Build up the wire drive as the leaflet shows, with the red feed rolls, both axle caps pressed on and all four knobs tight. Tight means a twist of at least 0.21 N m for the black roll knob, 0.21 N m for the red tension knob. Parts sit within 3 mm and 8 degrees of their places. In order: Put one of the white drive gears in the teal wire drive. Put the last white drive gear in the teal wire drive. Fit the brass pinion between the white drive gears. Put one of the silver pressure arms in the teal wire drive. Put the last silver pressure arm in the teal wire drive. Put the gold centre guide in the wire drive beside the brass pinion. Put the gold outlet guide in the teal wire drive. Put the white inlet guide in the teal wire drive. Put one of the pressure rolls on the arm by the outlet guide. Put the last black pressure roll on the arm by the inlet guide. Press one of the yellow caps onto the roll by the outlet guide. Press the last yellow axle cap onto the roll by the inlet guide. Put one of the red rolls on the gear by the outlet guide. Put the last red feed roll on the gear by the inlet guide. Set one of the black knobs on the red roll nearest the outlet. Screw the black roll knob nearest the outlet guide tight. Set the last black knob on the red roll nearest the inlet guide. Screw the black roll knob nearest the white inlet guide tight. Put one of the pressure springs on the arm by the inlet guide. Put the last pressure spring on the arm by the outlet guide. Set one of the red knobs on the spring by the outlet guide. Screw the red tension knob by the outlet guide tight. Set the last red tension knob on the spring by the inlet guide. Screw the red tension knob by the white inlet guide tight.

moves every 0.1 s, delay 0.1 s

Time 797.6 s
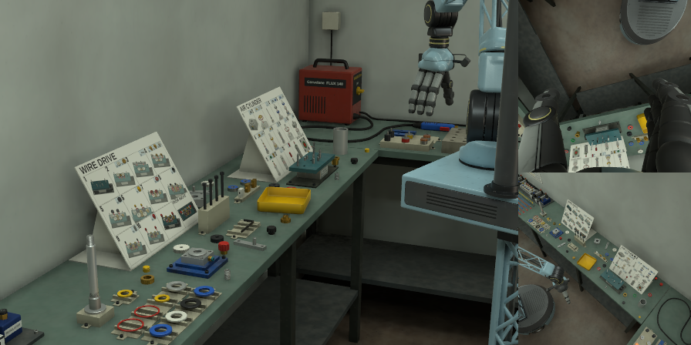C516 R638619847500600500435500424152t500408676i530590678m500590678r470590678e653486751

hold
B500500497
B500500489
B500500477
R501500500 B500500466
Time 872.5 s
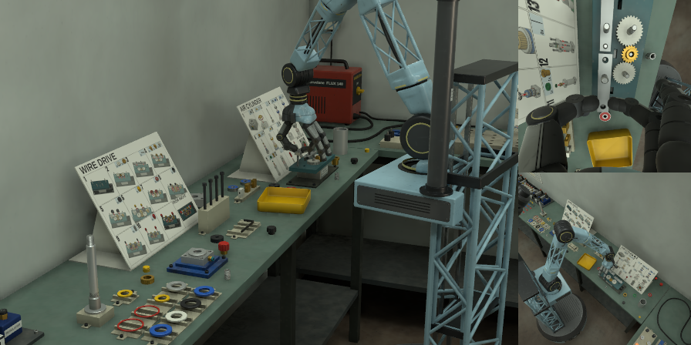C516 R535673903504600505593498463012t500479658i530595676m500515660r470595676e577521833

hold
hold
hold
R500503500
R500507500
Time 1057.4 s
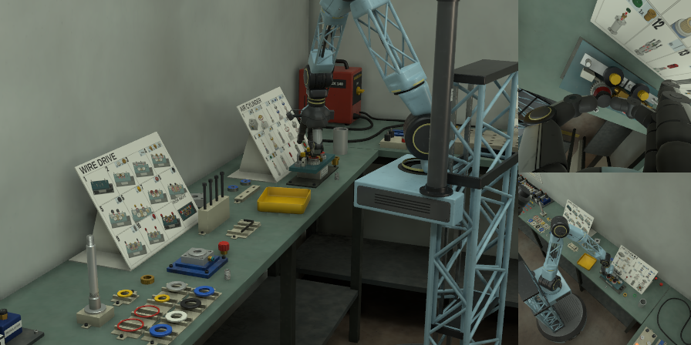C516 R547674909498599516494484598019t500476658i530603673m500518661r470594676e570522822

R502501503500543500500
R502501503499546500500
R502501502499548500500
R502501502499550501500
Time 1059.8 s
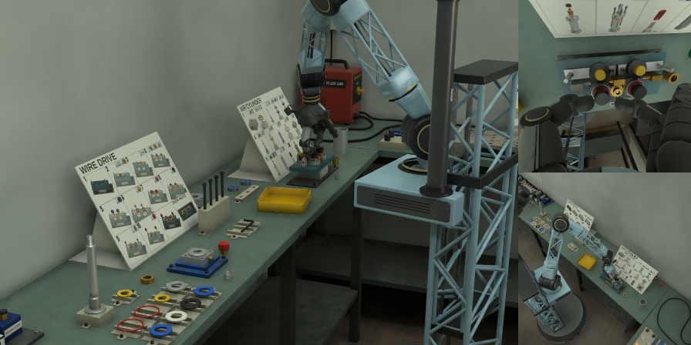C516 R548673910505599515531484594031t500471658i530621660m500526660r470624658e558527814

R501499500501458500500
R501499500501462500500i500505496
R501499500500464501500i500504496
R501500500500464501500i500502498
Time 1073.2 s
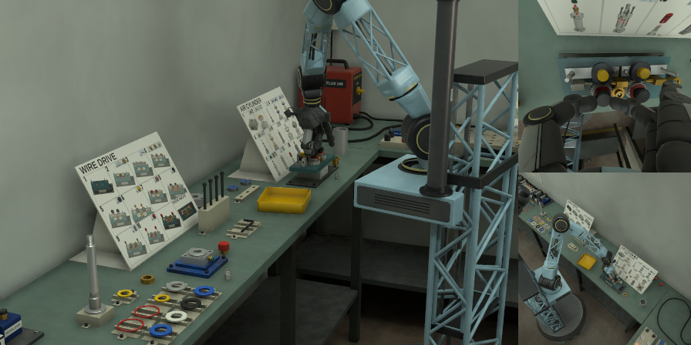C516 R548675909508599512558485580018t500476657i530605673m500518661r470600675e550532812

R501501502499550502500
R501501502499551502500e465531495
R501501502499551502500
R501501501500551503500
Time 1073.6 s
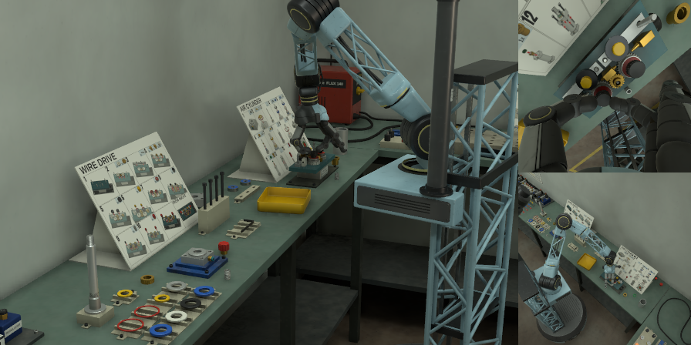C516 R548675909511599502598489517018t500476658i530605673m500518661r470600675e536545810

R501501501500550503500e474527499
R501501501500548502500t500506497i500503498m500489493
R500500501500543501500t500503499i500501499m500496498
R501500501501533501500t500499500i500501500m500500501
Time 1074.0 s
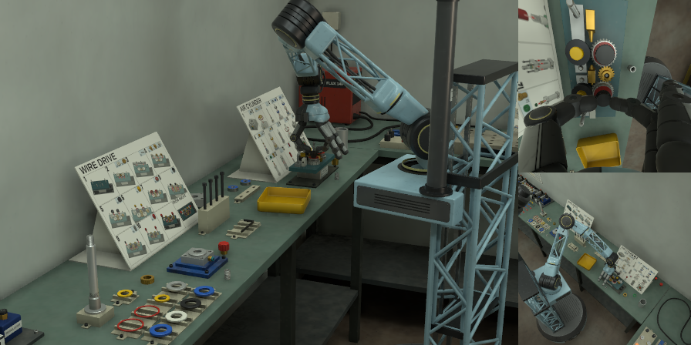C516 R548675909506600496585493447018t500476658i530604673m500518660r470600675e527555809

R500499501500507500500i500501500m500501500
R500498501499480499500t500498500m500501500
R501497501499462498500m500502500e514484500
R500496500500452498500t500497500i500501499m500503500r500502499
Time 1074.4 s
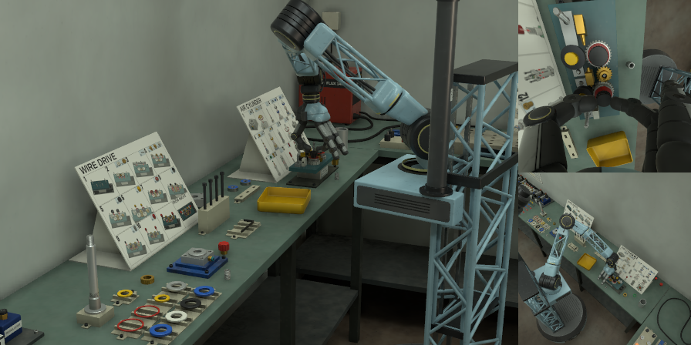C516 R548674910508600497593492464021t500475658i530604673m500519661r470600675e529552810

R499497499500449497500t500494500i500509494m500507500r500510494
R500499500500449497500t500496500i500512492m500506499r500514491e522476499
R500500500501449497500t500498500i500517487r500514491
R500500499502449497500i500512491r500513490
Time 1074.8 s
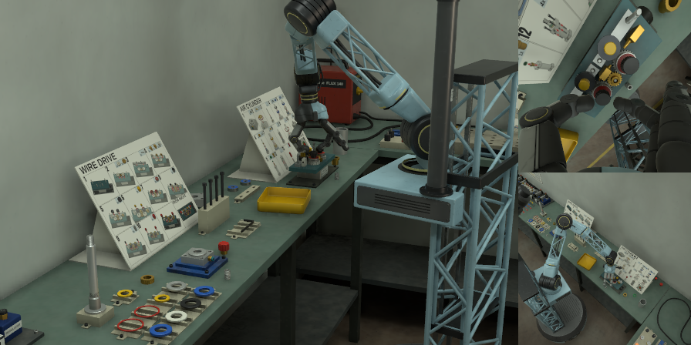C516 R548674910511599504594489531030t500471658i530611668m500525660r470610669e537544810

R500499499502450497500i500509493r500511491
R500499500502451498500i500509492r500505495
R501500500502452499500i500505496r500509492
R501500500502454500500i500504496
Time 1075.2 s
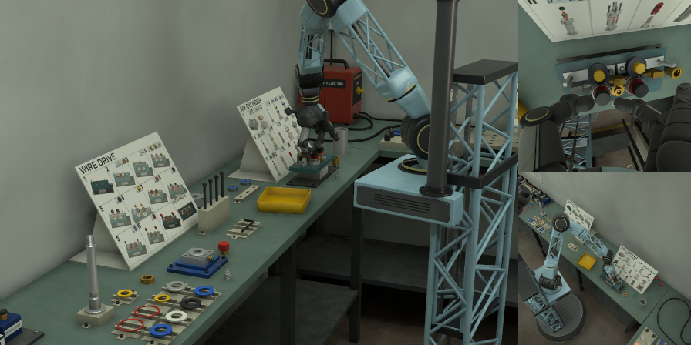C516 R548674910506599515537484591031t500471658i530622659m500526660r470618663e557528814

R500500500501456500500e540479518
R500500500501459500500
R501499500501462500500r500503497
R501499500500464501500
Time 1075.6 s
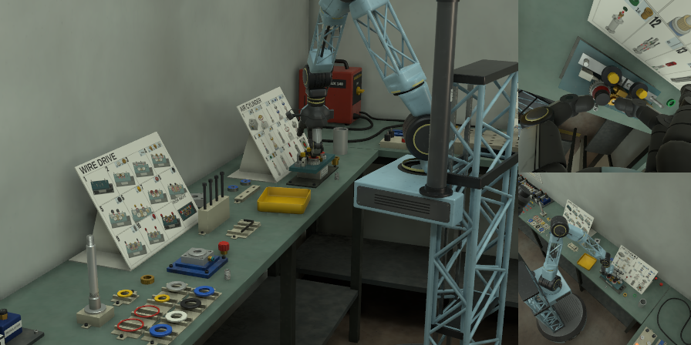C516 R547674910497598518482482597031t500471658i530624657m500526660r470623658e569522820

R501500500499466501500
R501500500499466500500
R500499500499465500500
R500499500499465500500
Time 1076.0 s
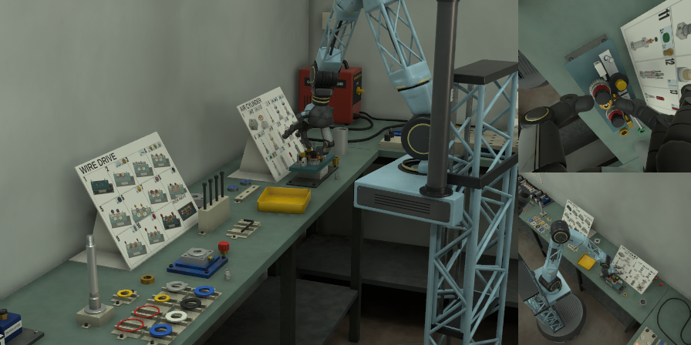C516 R547673909488599512429483569031t500471658i530624657m500526660r470622659e584518831

R501500501499464499500e509499515
R501500500499463499500
R499501500499461498500
R500501501499459498500
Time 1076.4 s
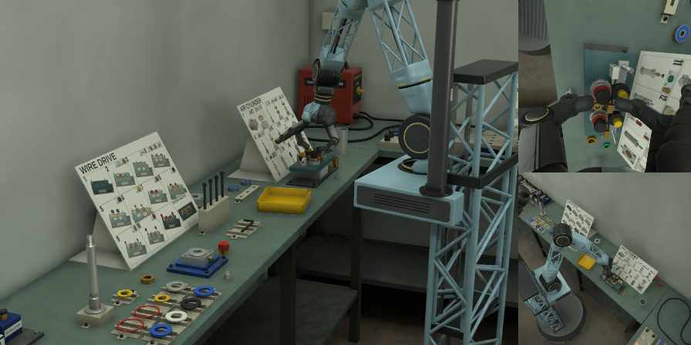C516 R547673909486599504405485527031t500471658i530624657m500526660r470622659e587518836

R500503500499457498500t500501500r500502498
R499503500500458498500t500504500m500496500
R499504500501463498500t500505500m500495500
R500503500501475498500t500505500m500495500r500503497e496503505
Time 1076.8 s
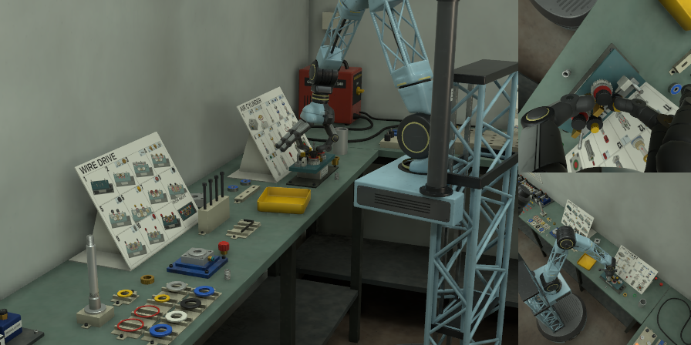C516 R547675909489599496407488464028t500473658i530624657m500524660r470621660e588519842

R500501500500490499500m500495500
Rt500503500m500495500
Rt500498500m500495500
Rt500499500m500499500
Rt500502498i500497502m500494497r500502498
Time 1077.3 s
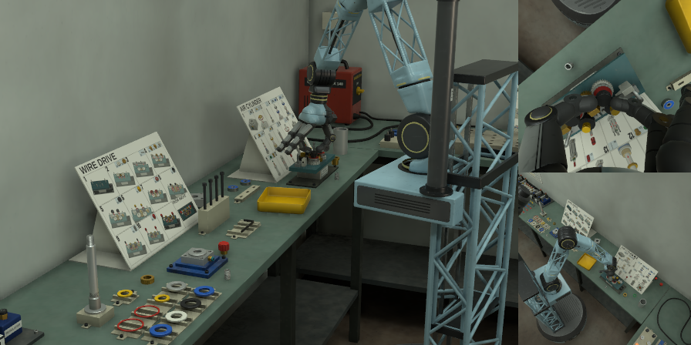C516 R547675909491599494414489450020t500475658i530624657m500519661r470621661e587520844

Rt500506497i500493506m500490495r500499501
R501500501500509501500t500511495i500492506m500483491r500496503
R501500501499523502500t500513493i500492506m500479487r500494505
R501500501499535502500t500513493i500492506m500478487r500492506
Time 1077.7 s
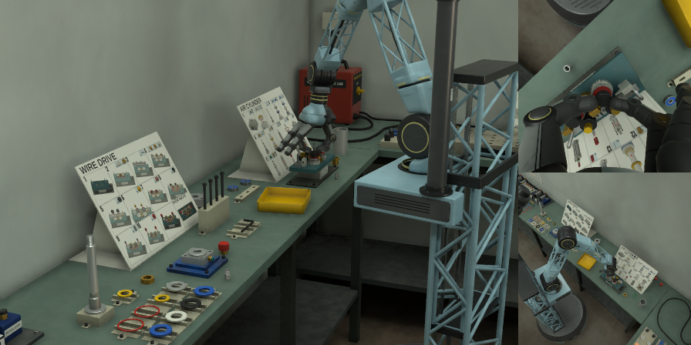C516 R547675909489599495407488465020t500476658i530616663m500519661r470617664e588520843

R500501500500543502500t500515493i500492505m500476486r500492506
R500501500500546503500i500492505
R500501501500544503500i500492505
R499501501501541502500i500493504r500498501e490499484
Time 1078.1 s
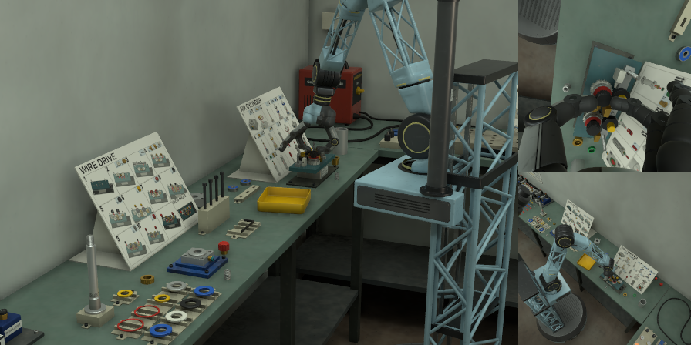C516 R547675909485599503403485521019t500477658i530608668m500519661r470610669e587519839

R499501501501540501500i500493504m500475485
R499501501501538501500i500493504
R499501501501537501500i500494503m500475484r500497502
R499502502501536501500i500494503r500495503
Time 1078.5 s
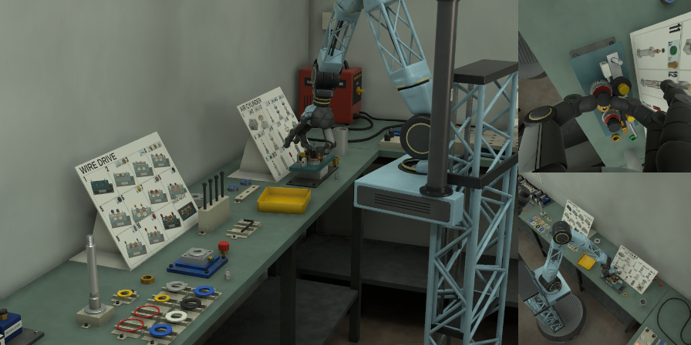C516 R548675909488599512432484572019t500477658i530600673m500519662r470608670e582518832

R499502502501536501500e474507481
R499501502501535500500i500497502r500498501
R499502502501536500500t500514493r500498501
R499502502500539500500
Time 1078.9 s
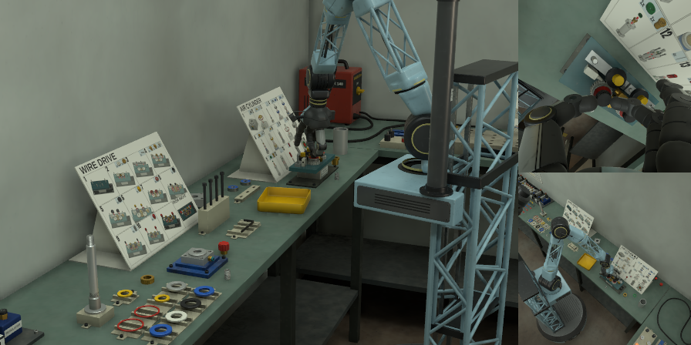C516 R548675909496599516479483596019t500477658i530595676m500519662r470603673e572521824

R500502503500541500500
R500501503500543500500r500498501
R500501502499546500500e454529480
R500501502499549501500
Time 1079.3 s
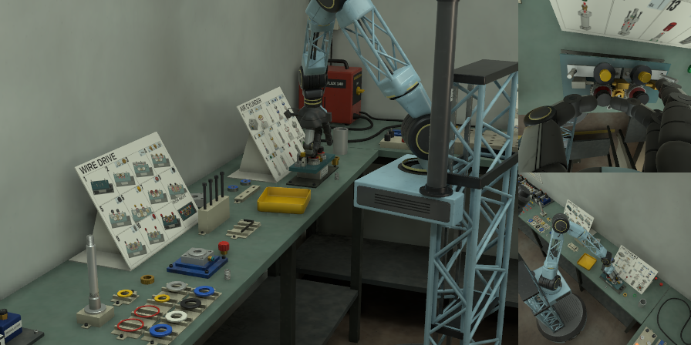C516 R548675909507599513549485586019t500476658i530595676m500518661r470601674e552531813

R500501502499550501500
R501501502499551502500
R501501502499552502500
R500501501499552503500e469530498
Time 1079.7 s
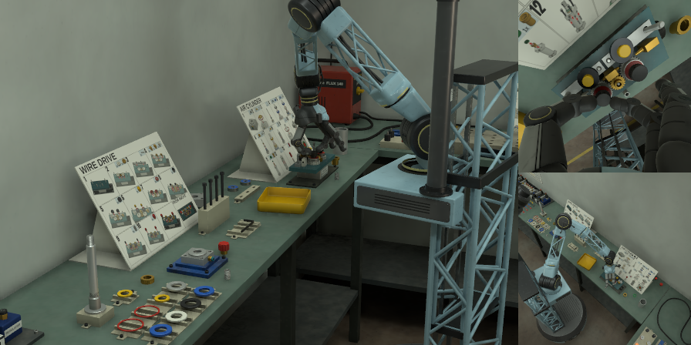C516 R548675909511599503596489527019t500476659i530595676m500518661r470601674e537544810

R500501501500551503500
R500501501501550502500
R500501501501547502500t500509496m500486492r500499500
R500501500500541501500t500501500m500501502r500499500e483522499
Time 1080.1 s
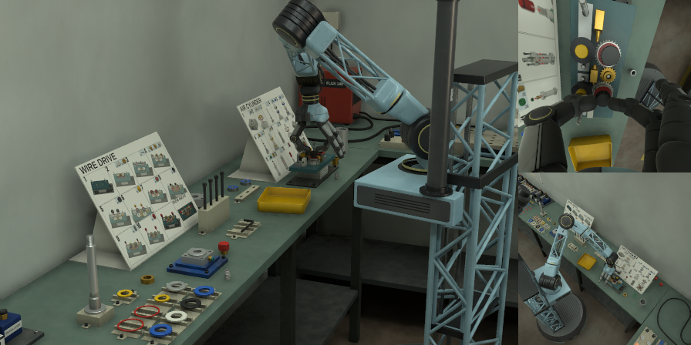C516 R547675909507600497589493455000t500479658i530595676m500501651r470600674e527555809

R503499500500525501500t500496501m500517510r500501500
R504498501500499500500t500496501m500515508r500501500
R502497501499477499500t500496500
R499497501499463498500t500497500m500506502e513483500
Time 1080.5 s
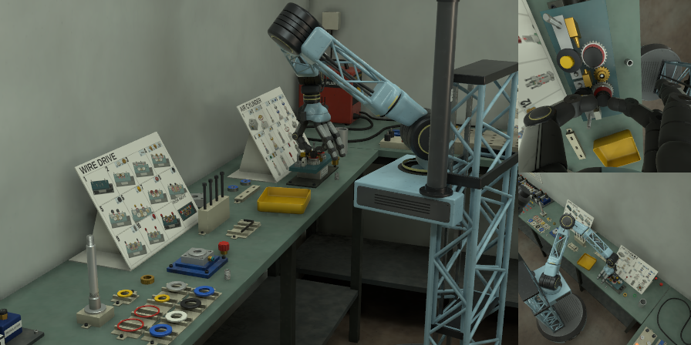C516 R548674909506600496583493445017t500476659i530595676m500516660r470601674e525557809

R499497500500458498500t500495500m500508501
R499498499500457498500t500495500i500515492m500509500r500511493
R500500500500457499500t500497499i500520489m500506499r500513492e521477502
R500503501499457503500t500500499i500520488r500514491
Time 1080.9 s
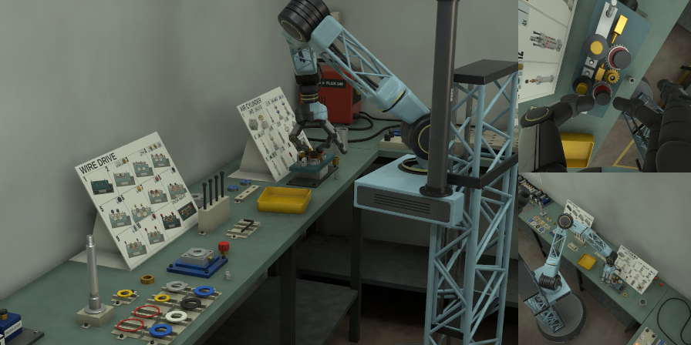C516 R548674909510600501599490506030t500471659i530602673m500525661r470605672e533548809

R501505500498461505500t500507499i500519486m500494499r500516487
R502505501497468506500i500512490m500494499e530476522
R500503500497477506500m500495500e523484519
R500501500499489504500t500499500m500495500
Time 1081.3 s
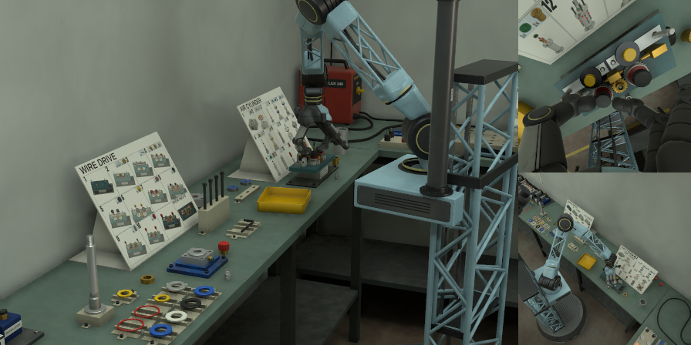C516 R548676910501600500580499560022t500476657i530623658m500521660r470619662e547535818

R501501500500497501500m500495500
R501501500m500495500
Rt500503499i500499501m500496498r500504496
Ri500496504r500502498
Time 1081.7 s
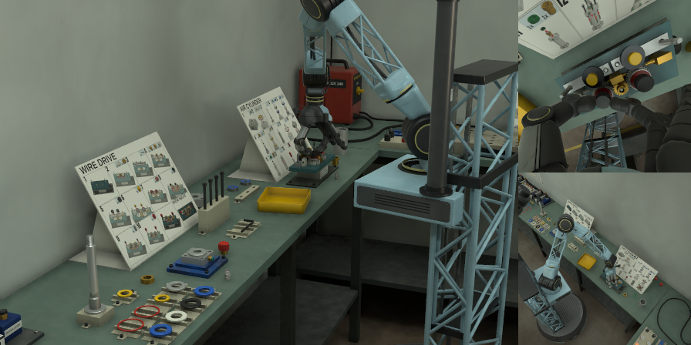C516 R548676910500600500578500563021t500474658i530624657m500518660r470620661e548535819

Rt500505499i500495505m500496498
Ri500494505r500502498
R500500500500501500500i500498501r500502498
R500501500500510500500m500495498
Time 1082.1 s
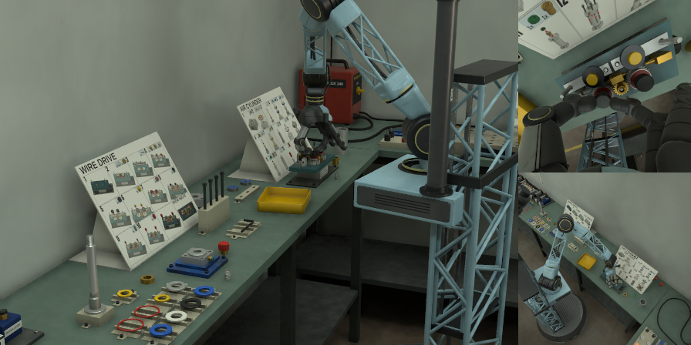C516 R548676910500600500578500562020t500475658i530619662m500518660r470617663e548535819

R501501500500522500500i500498501
R501501499500534500500
R501501499500543500500
R500501500500541500500t500505498i500498502m500493497r500504497e476520489
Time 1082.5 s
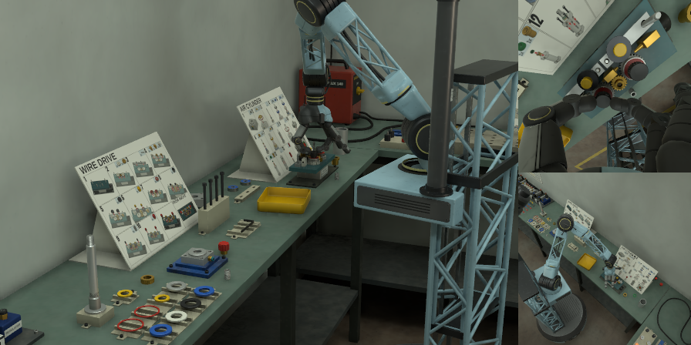C516 R548676909500600500598500519020t500475658i530617663m500518660r470615665e542540815

R500501500500533500500i500497502r500503497
R500502500500520500500t500503499i500498501m500495498
hold
Rt500504498i500500501m500493497r500497502
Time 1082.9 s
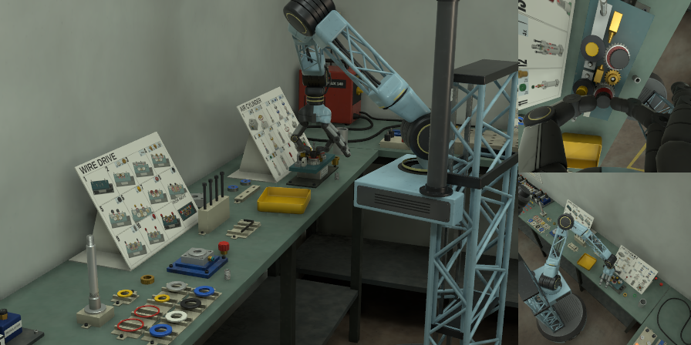C516 R548676909500600501599500487020t500476658i530614665m500519660r470618662e536544812

hold
Rt500505498i500498502m500491497r500495504
Rt500506497i500499500m500490496r500496503
hold
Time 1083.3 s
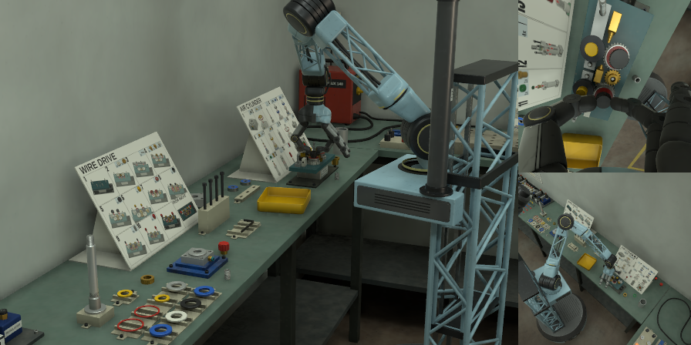C516 R548676909500600501599500487020t500476658i530614666m500519660r470614665e536544812

Rt500507497i500498501m500489495r500497502
R500501499500501500500i500496503m500488495r500497502
R500501499500508500500
R500501499500515500500t500508496i500496503m500487494r500497502
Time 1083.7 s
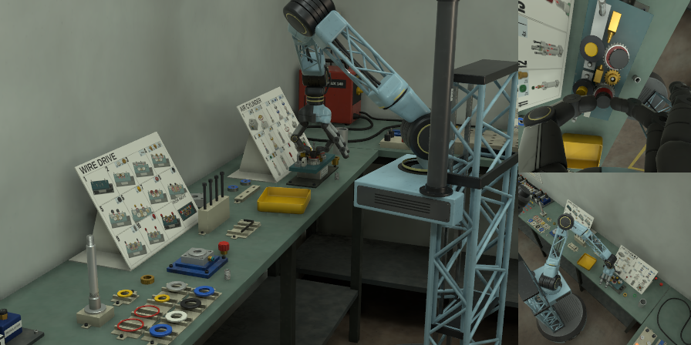C516 R548676909500600501599500486020t500476658i530611667m500519660r470611668e536544812

R500501500500513500500t500509496i500496502m500486493r500496502
Re494506499
Rt500510495i500497502m500484492r500497502
R500502500500501500500
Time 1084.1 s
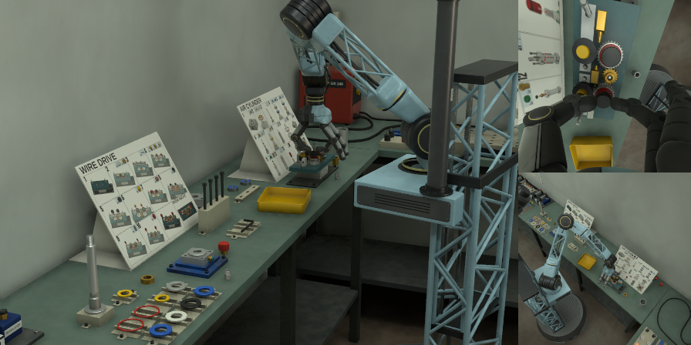C516 R548676909500600501596500472020t500476658i530607670m500519660r470606670e534547811

Ri500497502m500483491r500497502
Rt500511494m500482491r500496502
hold
Rt500512494i500497501m500481490r500497502
Rt500511495i500497501m500483492r500498501
Rt500505498i500499500m500492497r500499500
Rt500499500i500502499m500499500r500501499
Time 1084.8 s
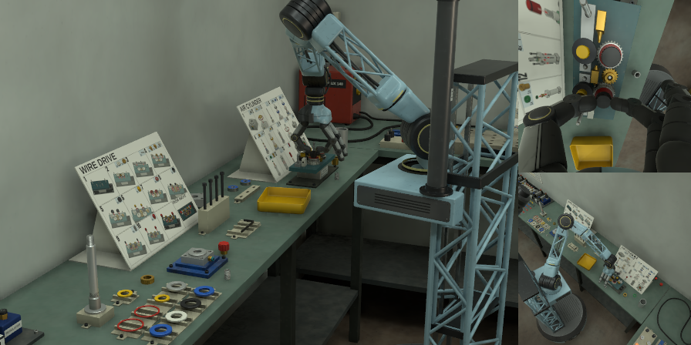C516 R548676909500600501596500472020t500476658i530601673m500519660r470601673e534547811

Ri500503499m500501500
Rt500499500
Rt500498500m500502500
Rt500497500m500503500
R500500500t500497500
R500499500
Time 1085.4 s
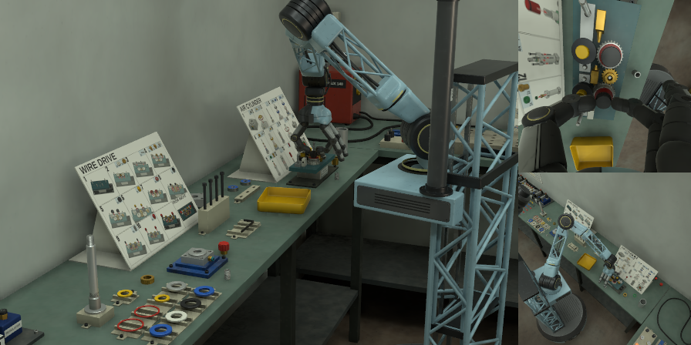C516 R548676909500600501596500471025t500473658i530604672m500521660r470602672e533547811

R500494500t500501500i500508495m500502500r500510495
R500489500i500514491m500501500r500516490
R500490499t500502500i500515489r500515489e510491499
Ri500512491r500511491e515486505
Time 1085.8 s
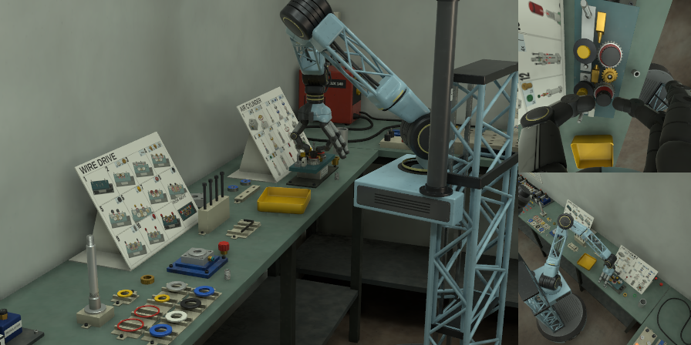C516 R548673909500600501596500471027t500473658i530614666m500523660r470614666e536545810

Rr500508493e518484509
Ri500503497e519484510
Ri500505496r500503497e519485510
Ri500504496e519486510
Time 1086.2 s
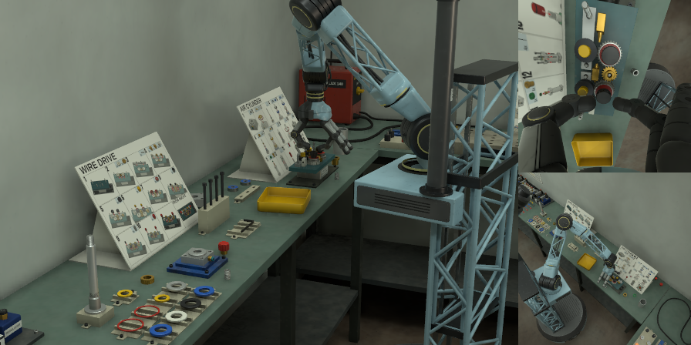C516 R548673909500600501596500471026t500474658i530620661m500523660r470623658e544538814

Ri500505496r500501499e518487510
Ri500505496e518488510
Re518488509
Ri500502498e517489510
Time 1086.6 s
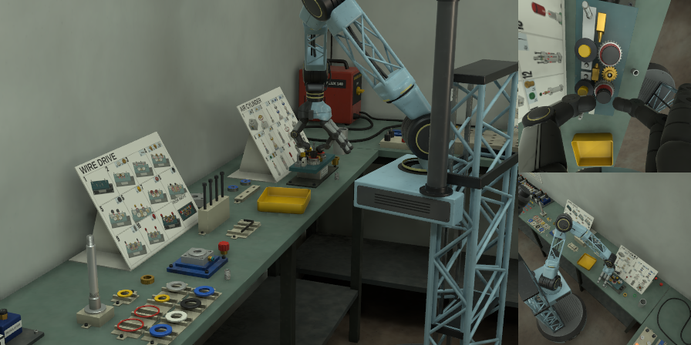C516 R548673909500600501596500471026t500474658i530623658m500523660r470624657e552532818

Re516490510
Ri500502498e516491510
Re516492510
R500499499t500499500m500501500e517492508
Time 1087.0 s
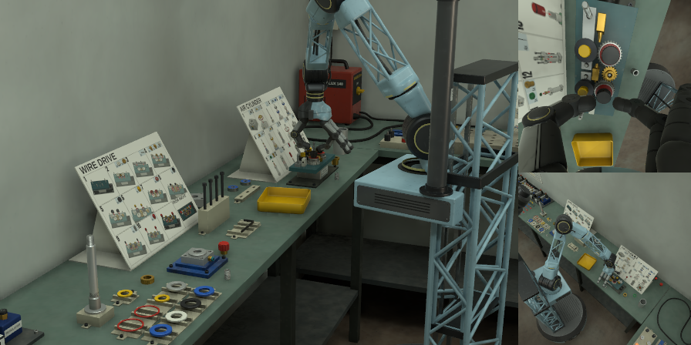C516 R548673909500600501596500471026t500474658i530623659m500523660r470624657e559528822

R496493486500498500500e523487497
R490487470500496500500e526483482
R486488455500492500500m500501500
R482495447500489499500
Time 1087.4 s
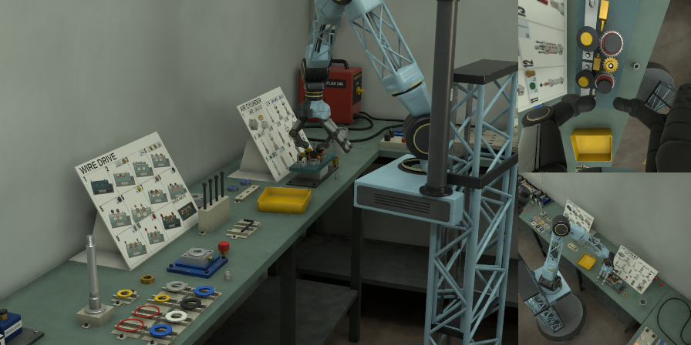C516 R545669900500600501597500476027t500473658i530623659m500524660r470624657e570521816

R481499445500488499500e527487476
R482499443499489499500
R483499443499490500500
R481500442499490500500
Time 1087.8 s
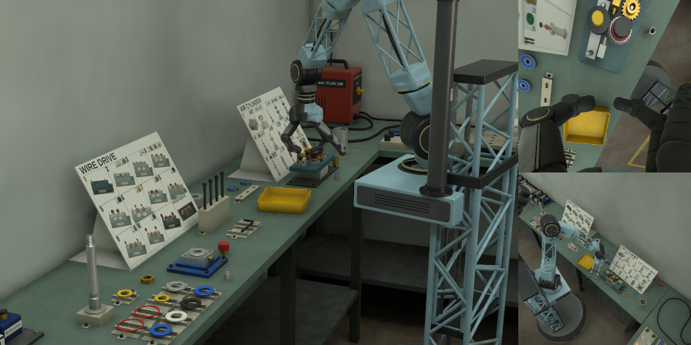C516 R538668879501600501600499491028t500473658i530623659m500524660r470624657e578517807

R481500442499490499500
R481500441499489499500
R480500440499489500500
R481500440499489500500
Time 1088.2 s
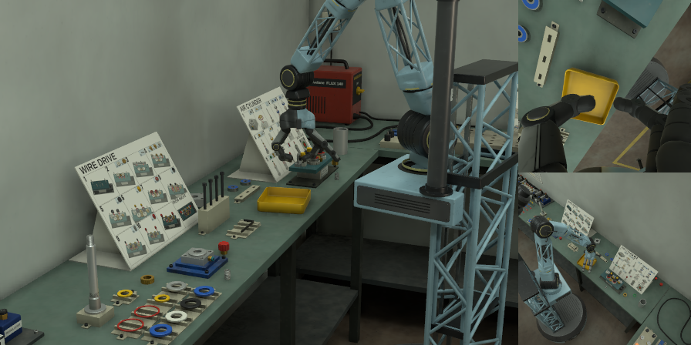C516 R530668853502600501600498507028t500473658i530623659m500525660r470624657e587514799

R481500441499489500500
R480500441499489499500
R480500440499490499500
R481500440499490500500
